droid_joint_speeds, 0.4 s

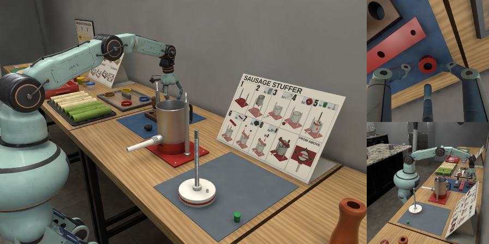R joints -10 61 39 -2 67 -19, 688 124 65, 9 1 -100, 87 49 8, 56, tips 0 -37 146, 31 18 146, -31 17 146. Torso joints 277. Base. Camera -178 -1087 566, 56 73 -40, 78 -62 -3

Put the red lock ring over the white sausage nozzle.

[0.02, 0.19, -0.17, 0.02, 0.01, -0.04, 0.59, 0.000, 0.001, 0.001, 0.000, -0.001, 0.000, 0.000, -0.001, 0.000, 0.000, 0.000, 0.000, 0.000]
